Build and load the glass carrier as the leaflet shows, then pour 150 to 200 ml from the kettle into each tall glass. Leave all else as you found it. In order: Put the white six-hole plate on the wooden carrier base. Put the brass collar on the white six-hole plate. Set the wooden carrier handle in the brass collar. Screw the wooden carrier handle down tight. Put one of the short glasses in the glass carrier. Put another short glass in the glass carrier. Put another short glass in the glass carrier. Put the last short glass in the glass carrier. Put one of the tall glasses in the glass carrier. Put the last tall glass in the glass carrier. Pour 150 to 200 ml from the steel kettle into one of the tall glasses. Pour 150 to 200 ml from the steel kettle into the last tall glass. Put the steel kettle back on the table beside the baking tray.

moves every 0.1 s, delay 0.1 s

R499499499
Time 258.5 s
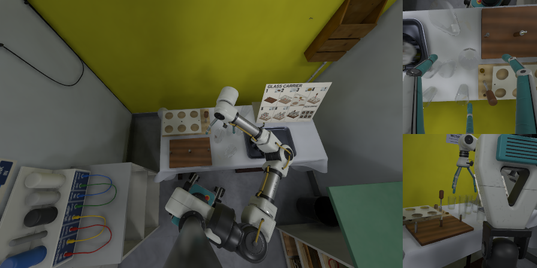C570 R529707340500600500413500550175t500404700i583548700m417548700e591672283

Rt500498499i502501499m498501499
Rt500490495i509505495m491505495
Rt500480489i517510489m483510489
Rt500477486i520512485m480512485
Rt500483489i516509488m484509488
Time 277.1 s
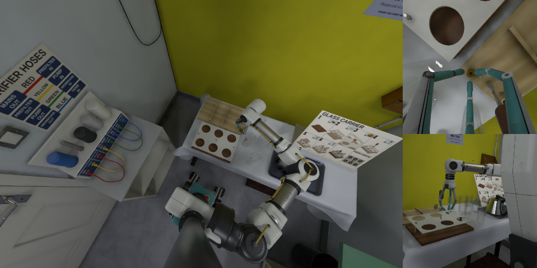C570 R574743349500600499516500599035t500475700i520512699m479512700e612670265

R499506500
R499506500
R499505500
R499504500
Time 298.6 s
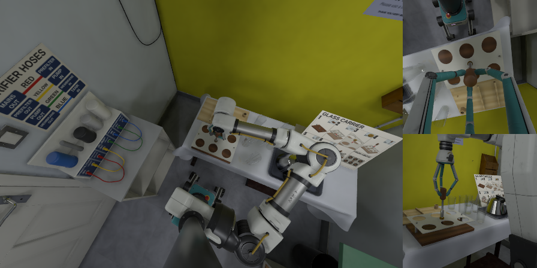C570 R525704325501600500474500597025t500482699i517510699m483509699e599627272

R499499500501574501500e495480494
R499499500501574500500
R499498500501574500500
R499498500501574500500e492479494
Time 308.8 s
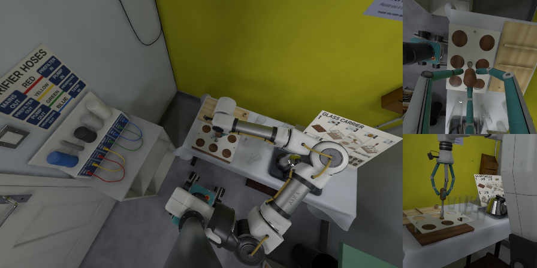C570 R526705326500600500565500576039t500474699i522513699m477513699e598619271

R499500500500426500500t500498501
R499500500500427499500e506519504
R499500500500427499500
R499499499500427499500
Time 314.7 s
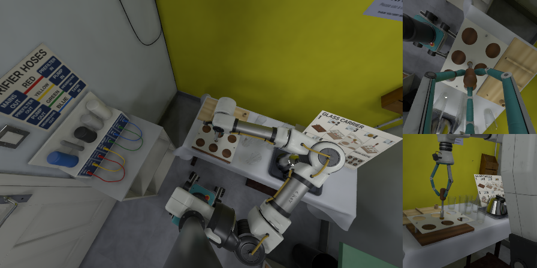C570 R526705326501600500560500580025t500482699i517509699m484510699e598621271

R499499499501574500500e494479493
R499499499501574500500
R499499500500567500500
R499499500500555500500
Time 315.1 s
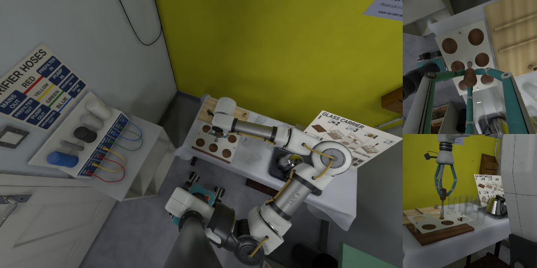C570 R526705325500600500599500512025t500482699i517509699m484510699e596614269

R499499500500538500500e495488496
R499499500501521500500i482492494m515489494
hold
hold
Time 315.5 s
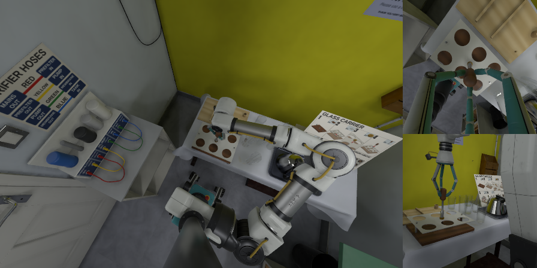C570 R526705325500600500598500480025t500482699i517509699m483509699e594611268

R499499499500501500500
hold
R499499499500499500500t500510497i487493496m512492496
R499499499500489500500t500503499i496498499m504497499
R499499499500475500500t500499500i501500500m499500500
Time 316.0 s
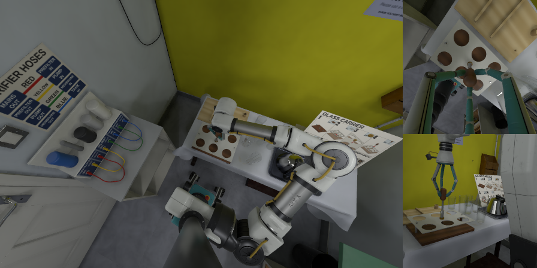C570 R526705325500600500598500479025t500481699i517510699m483509699e594611268

R499499499500457500500t500499500i501501500m499501500
R499499499500442500500t500499500i502501500m499502500e510519504
R499499499500433499500t500498500i502501500m499502500
R499499500500429499500t500495500i505502500m495503500
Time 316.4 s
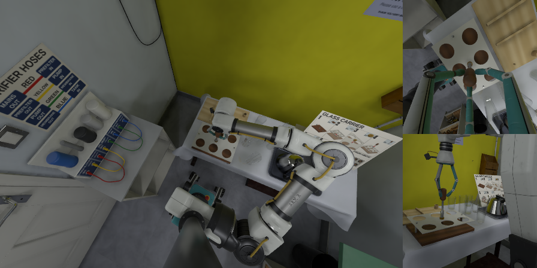C570 R526705325500600500598500517030t500479699i518511699m481510699e596615269

R499499500500427499500t500492500i506503500m494504500
R499500500499427499500t500494500e507521505
R499499500499426500500
R498499500500426500500
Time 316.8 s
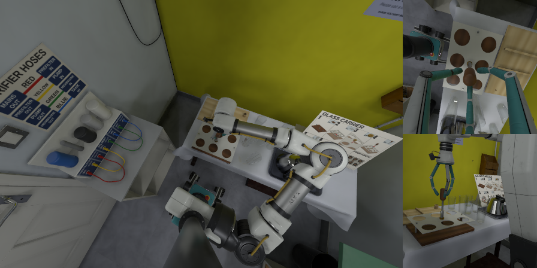C570 R526705325501600500556499583044t500471699i524514699m476514699e599621271

R499498500500426500500
R499499499500426499500e505519504
R499500499500427499500
R498500500500427499500e503515503
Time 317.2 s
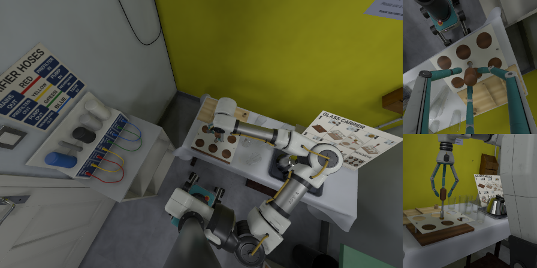C570 R525704325500600501468500595045t500471699i525514699m475515699e600629272

R498500499499427499500
R499499500499426499500
R498499500500426500500e504516502
R499499500500426500500
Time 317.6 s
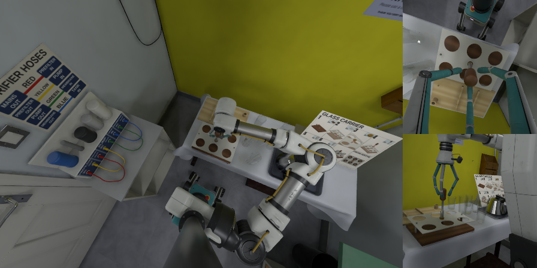C570 R526705326501600500414500550045t500471699i525514699m475515699e601634274

R499499499500426500500
R499499499500427499500
R498499500500427499500e501515503
R498499500500427499500
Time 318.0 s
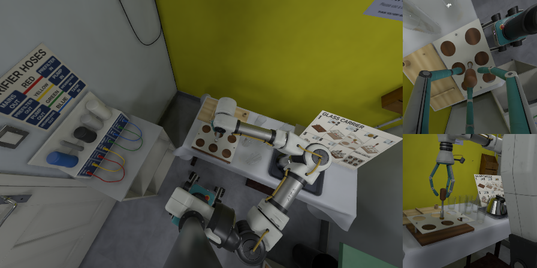C570 R526705325500600501408500461045t500471699i525514699m475515699e602640275

R498499500500426500500
R498499499500426500500e502513501
R499499500500426500500
R499499500500426499500
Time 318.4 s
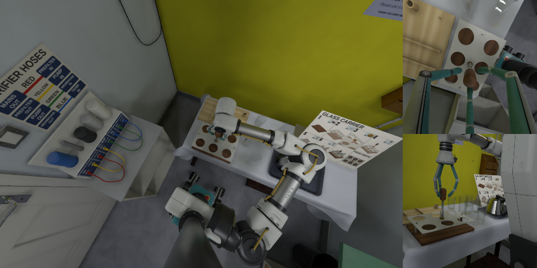C570 R525705325499600500465500406045t500471699i525514699m475515699e602644276

R498500499500426499500
R498499500500428499500e500511502
R499499499500439500500
R499499500500453500500
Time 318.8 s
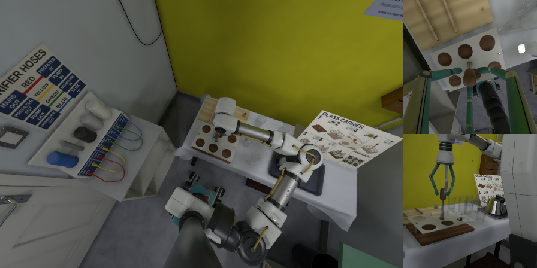C570 R526705325500600500544500410045t500471699i525514699m475515699e601647277

R499499500500471500500
hold
hold
hold
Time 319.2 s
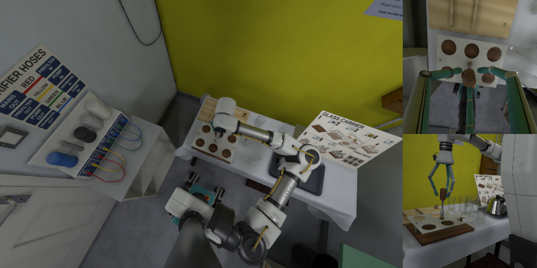C570 R526705325500600500571500429045t500471699i525514699m475515699e601648277

hold
hold
Rt500504500i496498500m504497500
Rt500510500i491495500m509495500
Rt500511500i491495500m509495500
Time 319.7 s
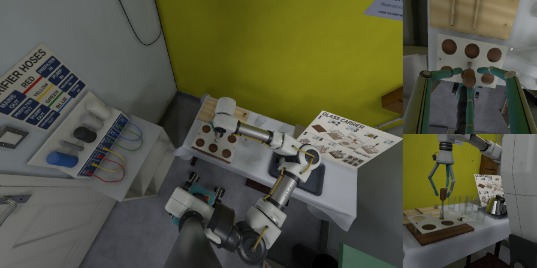C570 R526705325500600500571500430040t500473699i523513699m477513699e601648277

Rt500502500i496498499m504498499
Rt500505498i492495497m509494497
Rt500510496i487492495m515491494
R499499499500506500500t500512496i486492495
R499499499500517500500t500509498i490495497m511493496
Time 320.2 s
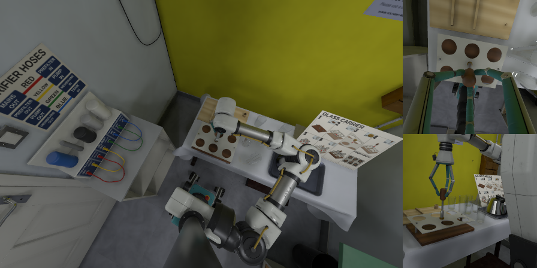C570 R526705325500600500571500430025t500480698i516509698m483510699e601648277

R499499499500534500500t500508498
R498499500500551500500e502491497
R498498500500563500500
R498498500500570500500
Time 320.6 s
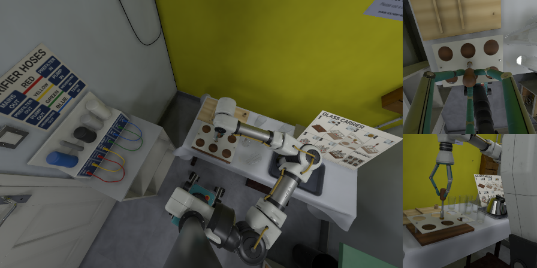C570 R526705325500600500530500405026t500480698i516509698m483510699e602646276

R499499500500572500500
R499499500500573500500m510491497e501488497
R499499499500573500500
R499499499500574500500
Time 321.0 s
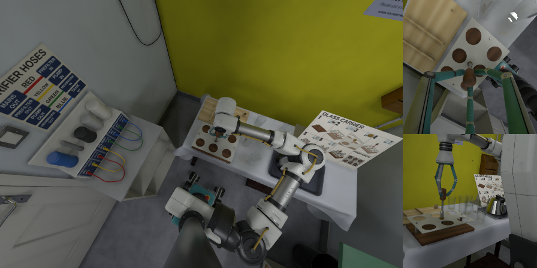C570 R526705325500600500452500412026t500480698i516509698m483510699e602642276

R499499500500574500500e501486496
R499499500500574500500
R499499500500574500500
R499499500500574500500i489493496m511490495
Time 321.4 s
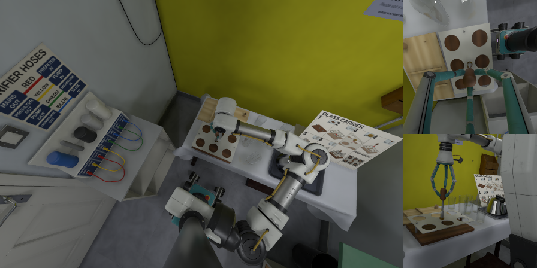C570 R526705325500600500406500466026t500480698i516509699m483510699e602639275

R499499500500574500500i490494497m510491496e500486496
R499499500500574500500t500509498i488493496m512490495
R500499500500574499500t500511497i486492495m513489494
R499500500500574500500t500512496i484491494m515487493e498484496
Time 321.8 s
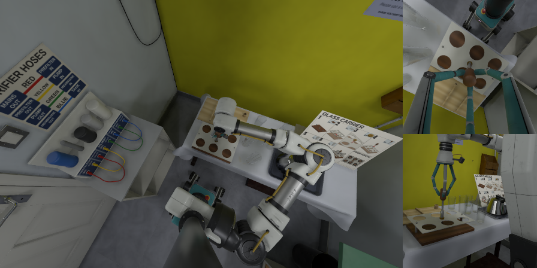C570 R526705326500600500411500545025t500480698i516509699m484510699e602635274

R499499500500574500500
R499499499501574500500
R499499499500573500500m514488494e498482496
R499499499500573500500
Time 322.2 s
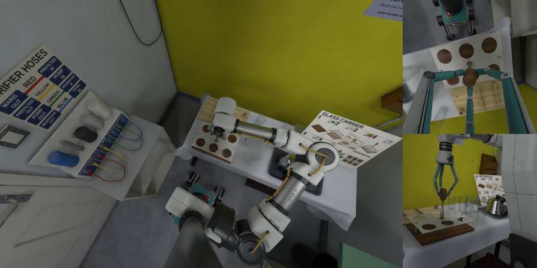C570 R526706326501600500482500598025t500480698i516509698m484510699e601628273

R499498500500574500500
R499498499500574500500
R499498499501574500500t500508498i490495497m508491496e495480494
R499499499501574500500t500509498i488494496m510489496
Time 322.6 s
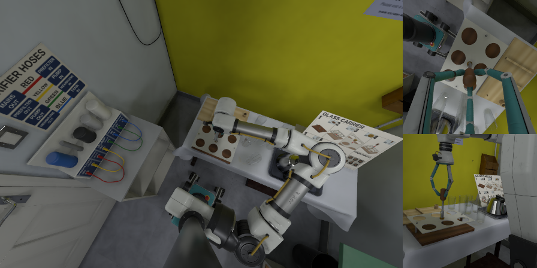C570 R526705325500600500560500580025t500480698i516509698m484510699e598621271

R498498499501574500500t500508498i490495497m508490496
R498499499500574500500i489495497m510490496e492478494
R498499500500567500500t500511497i487493496m512490495
R498499500500555500500t500508498i490495497m509491496
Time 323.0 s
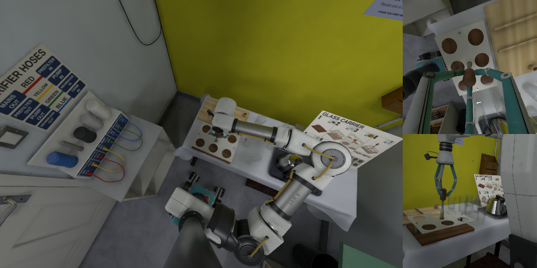C570 R526705325500600500599500512025t500480698i516509699m483509699e596615269

R498499500500538500500
hold
R498499499500509500500i491494497m510491496
hold
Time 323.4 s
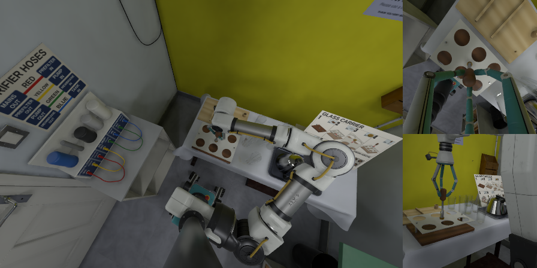C570 R526706326500600500598500480026t500480698i516509699m483509699e594612269

hold
Rt500509497i490494496m511491496
R498499500500498500500t500507498i492495497m509493497
R498499500500489500500t500502499i497498499m503497499
R499498500500476500500t500499500i501500500m499500500
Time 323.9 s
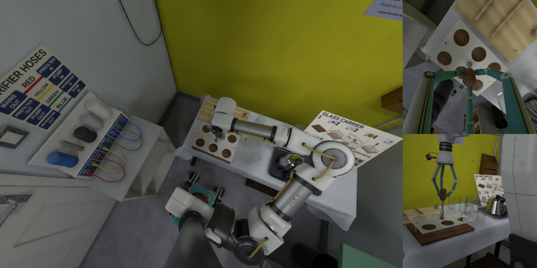C570 R526706326500600500598500480026t500480698i516509699m483510699e594612269

R499499500500457500500t500498500i501500500m499500500
R499499499500442500500t500498500i502500500m499501500e509517503
R498499499500433500500t500497500i502501500m499502500
R498499499500429500500t500494501i507503500m495504500
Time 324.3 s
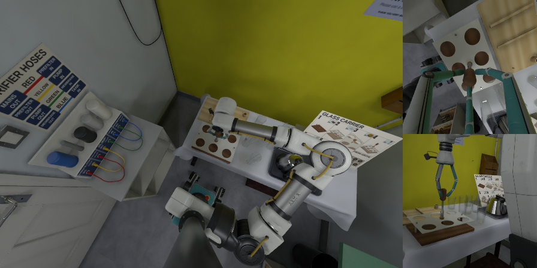C570 R526705326500600500596500527030t500477698i518511699m481510699e596616270

R498499499500427499500i507504500m494504500
R499500500500427499500e508523505
R499500499500426499500t500498500
R498500499500426500500e507519503
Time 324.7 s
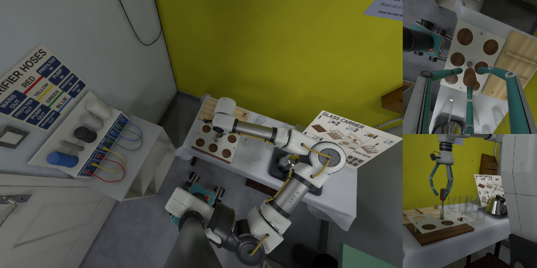C570 R526705325501600500538499592044t500472699i525514699m475514699e599624272

R498499499500426500500
R499499500500427500500
R499499500500427499500
R499500500500427499500e503518504
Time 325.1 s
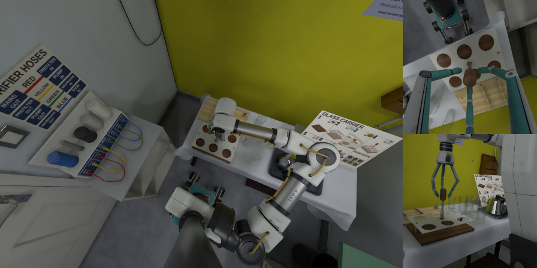C570 R526706326500600501468499595045t500471699i525515699m475514699e601629273

R499499500500426499500
R498499499500426499500
R499499499499426499500e502514503
R499499499499426499500
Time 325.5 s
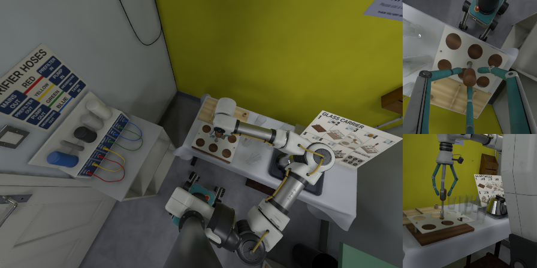C570 R525705325500600501405500531045t500471699i525515699m475514699e601635274

R499499500500427499500
R499499500500427500500
R499498500500426500500e501513502
R499499500500426499500
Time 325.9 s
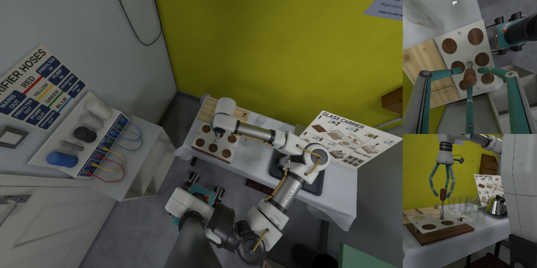C570 R526705325500600500412500452045t500471699i525515699m475514699e602640275

R498499500500426499500
R498500499500426499500
R498499499500427500500e500512502
R498499499500427500500
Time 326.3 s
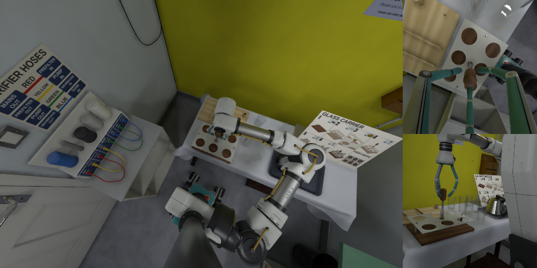C570 R526705326500600501466501406045t500471699i525515699m475514699e602643276

R498499499500427500500
R499499499500428500500
R499499500500439499500
R499499500500452499500
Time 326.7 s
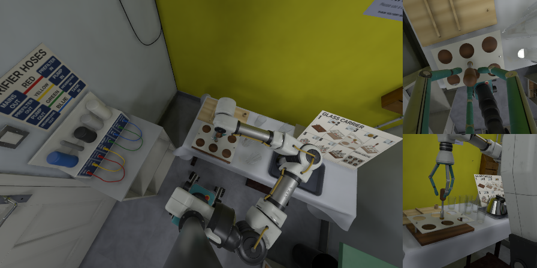C570 R525705325500600500544500410045t500471699i525515699m475514699e602647276

R498499500500471500500
R498500499500485500500
R499500499
R499499499
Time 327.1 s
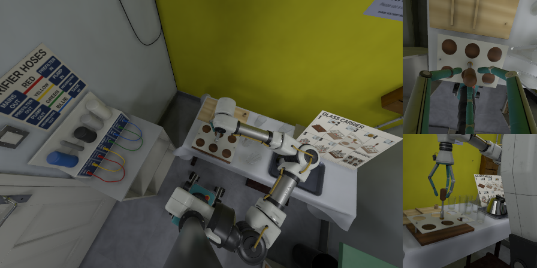C570 R525705325500600500571500429045t500471699i525515699m475514699e601649277

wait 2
Rt500505500i496498500m504498500
Rt500510500i491495500m509495500
Rt500511500i491495500m510495500
Rt500504499i495497499m505497499
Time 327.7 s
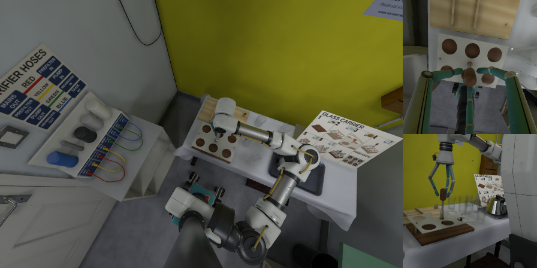C570 R525705325500600500571500430036t500476699i521512699m479512699e601649277

Rt500514495i482489493m518489493
Rt500526490i468481485m532481485
Rt500532487i461477480m539478480
Ri461477480m539478480
R499499500500506500500t500532487i461476479m539477479e501496499
R499498499500517500500i460475478m540476478
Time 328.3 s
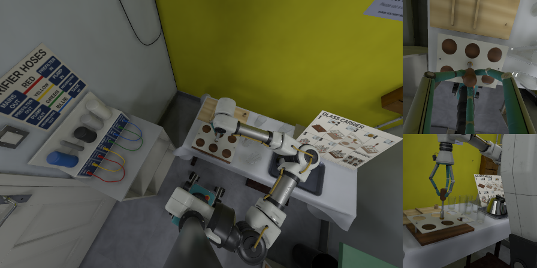C570 R525705325500600500571500430024t500482698i516510698m484509698e601649277

R499498499500534500500t500533486m541475477
R499498499500551500500i458475477
R499499499500563500500t500534485i457475476m542474476
R499499500500570500500e501489497
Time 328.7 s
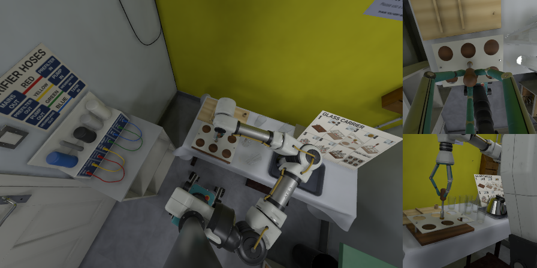C570 R525705325500600500539500408023t500482698i516509698m485509698e602647276

R499499499500572500500
R498499499501573500500
R498499499501574500500e501488497
R499499499500574500500
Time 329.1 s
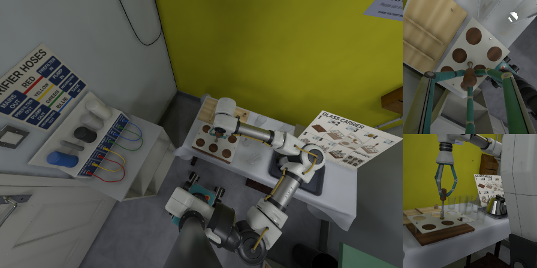C570 R526706325500600501461500408023t500482697i516510698m485509698e602644276

R499499500500574500500
R499499500500574500500e500487497
R499499499500574500500
R498499499500574500500
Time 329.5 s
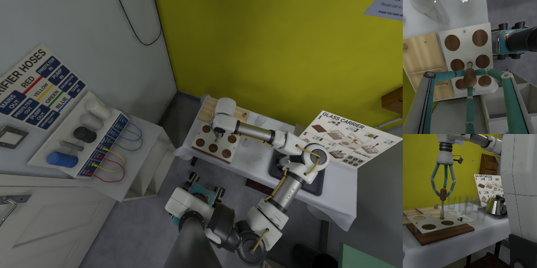C570 R525705325500600500403500476023t500482697i516510698m485509698e602638274

R498500499500573500500e500486496
R498500499500573500500
R498500499500574500500
R498500499500574500500e499485496
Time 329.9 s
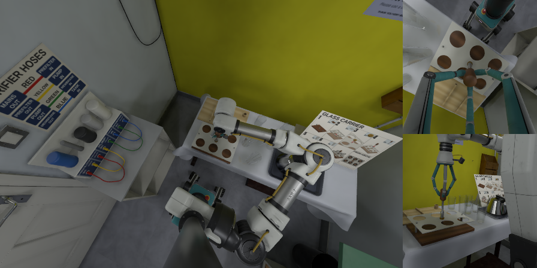C570 R526706325500600500411500545023t500482697i516510698m485509698e601635274

R498500500500574500500
R498500499500574500500
R498500499500566500500t500533486i458473476m542473475
R498500499500553500500e498489497
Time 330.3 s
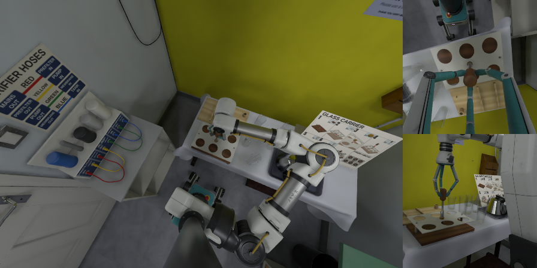C570 R525705325500600500481500598023t500482697i516510698m485510698e600629272

R498500499500541500500
R498499500500534500500
R497500500500531500500
R498499500500530500500i457475476m540472476
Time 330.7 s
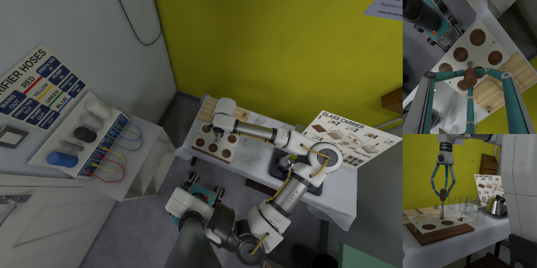C570 R525706325500600500524500597023t500482697i517509698m486511698e599626272

R498499500500530500500
R498499499500530500500i455476475m539470476e498492498
R498500499500527500500
R498500500500521500500
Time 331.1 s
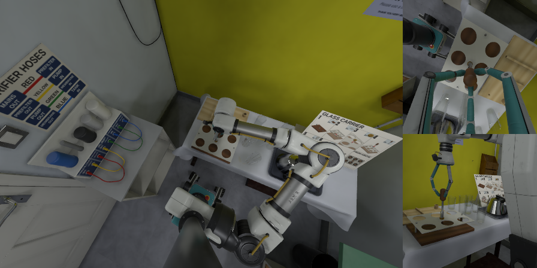C570 R525706325500600500553500585023t500482697i518508698m486511698e599623272

R498499500500515500500t500533487i455478476m538469477
R498499500500512500500
R499499500500499500500i453479476m536468477
hold
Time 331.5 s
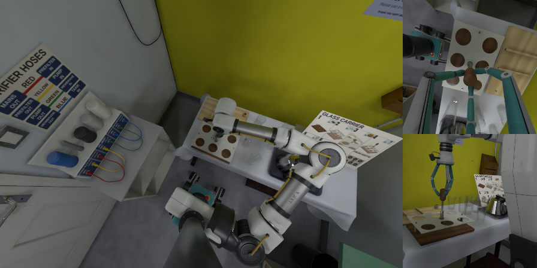C570 R525706325500600500564500577023t500482698i518507698m487511698e599622271

hold
hold
Ri453479475m537468476
Rt500527490i461483482m532476483
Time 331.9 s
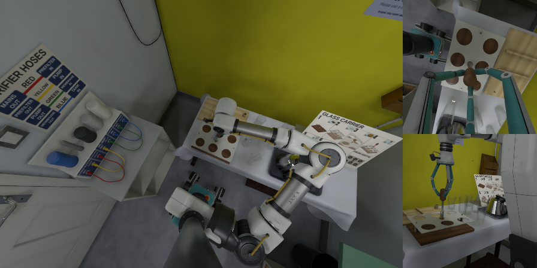C570 R526706325500600500560500580023t500482698i517508698m486510698e599623271

R498500500500496499500t500510497i485493495m512489495
R498500500500491499500t500499500i500500501m500500501
R498498499500488499500t500499500i501500500m499500500
R498495499500487500500t500499500i501501500m499501500
R498486499500487500500t500499500i502501499m499501499
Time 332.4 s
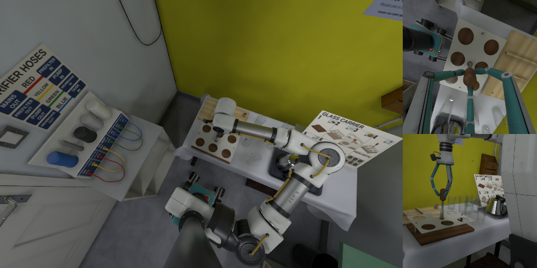C570 R526706325501600500553500585028t500479698i519509699m484511699e599624272

R498476499500486500500t500495500i504502500m496503500
R498468499500485500500t500488501i510506500m488506500
R499466498500485500500t500483501i513509501m484508501
R499473499499488500500t500481501i515510501m483508501e499489495
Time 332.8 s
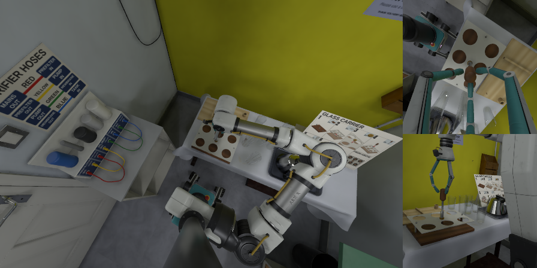C570 R525700325500600500540500591040t500473698i524512699m479514699e599622271

R499481499499492500500t500482500i515509500m484508500e499493497
R499489500t500489500i510506500
hold
Rm498501500
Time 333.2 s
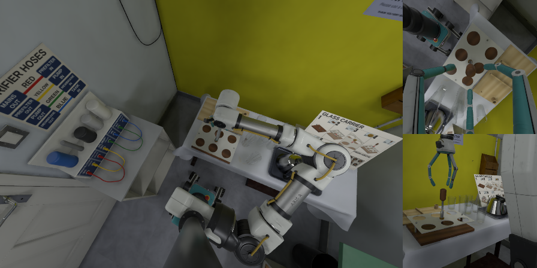C570 R526692325500600500530500595086t500450699i543524699m457525699e599619270

hold
hold
R507492504
R519486509501500499500
R536485518
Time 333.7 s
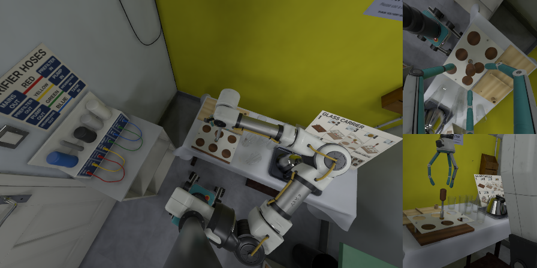C570 R526692325500600499530501595088t500450699i543525699m456525699e599619269

R551490526
R561495531500499500500
R565498533e518513489
R566498532e515512491
